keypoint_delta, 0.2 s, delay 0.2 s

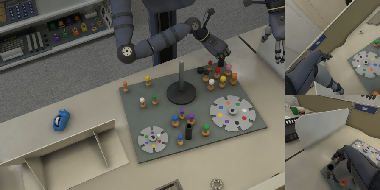R 289 940 1003, 35 88 32, 67 0 -74, 25, tips 15 19 124, 15 74 125, 6 44 75, -10 40 66, -21 39 60. L 405 742 783, 0 100 0, -21 0 98, 96, tips 15 12 123, 21 -106 124, 4 -106 125, -13 -107 122, -28 -104 102. Camera 1045, -8 77 63, 99 10 0

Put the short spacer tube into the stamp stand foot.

R500506499497501504503500497t500500500i500500500m500500500r500500500l500500500 L500500500
